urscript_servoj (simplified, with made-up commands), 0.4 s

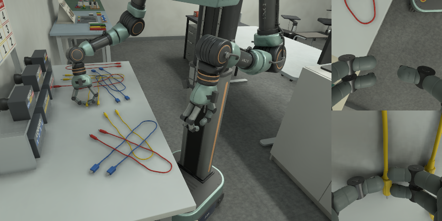R joints -1 20 75 38 -75 -156, 403 -324 1, 4 28 -96, -83 54 12, 4, tips 0 -12 129, 12 9 129, -12 11 131. L joints -14 13 124 12 -104 3, 350 273 169, 9 0 -100, -99 8 -9, 23, tips 0 21 130, 12 -20 131, -12 -20 131. Torso joints 887. Base. Camera 838 587 580, -62 -57 -53, -70 71 5
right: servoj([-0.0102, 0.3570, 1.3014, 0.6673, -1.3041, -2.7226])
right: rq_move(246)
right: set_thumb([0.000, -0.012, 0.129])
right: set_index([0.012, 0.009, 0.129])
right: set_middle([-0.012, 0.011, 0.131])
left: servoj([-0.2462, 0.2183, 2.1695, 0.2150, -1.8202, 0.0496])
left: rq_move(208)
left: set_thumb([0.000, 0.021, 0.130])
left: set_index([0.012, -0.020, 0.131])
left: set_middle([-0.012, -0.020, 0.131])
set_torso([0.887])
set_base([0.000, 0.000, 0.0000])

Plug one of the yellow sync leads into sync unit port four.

right: servoj([-0.0720, 0.4337, 1.5316, 0.7216, -1.4159, -2.5853])
right: rq_move(255)
right: set_thumb([0.000, 0.001, 0.121])
right: set_index([0.012, -0.001, 0.125])
right: set_middle([-0.012, -0.002, 0.124])
left: servoj([-0.2481, 0.2192, 2.1717, 0.2155, -1.8198, 0.0504])
